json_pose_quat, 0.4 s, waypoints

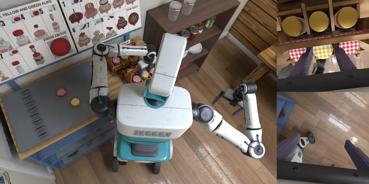R 190 -484 1007, 0 0 -100, -50 -86 0, 128. L 460 14 930, 4 3 -100, 57 -82 0, 57. Base. Camera -311 116 2054, 48 -5 -88, 4 -100 8
{"right": {"position": [0.190, -0.484, 1.007], "rotation": [0.001, -0.965, 0.261, 0.000], "gripper": 0.128}, "left": {"position": [0.460, 0.014, 0.930], "rotation": [0.007, -0.954, -0.297, -0.025], "gripper": 0.057}, "base": [0.000, 0.000, 0.000]}

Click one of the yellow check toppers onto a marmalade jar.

{"left": {"position": [0.460, 0.013, 0.924], "gripper": 0.048}}
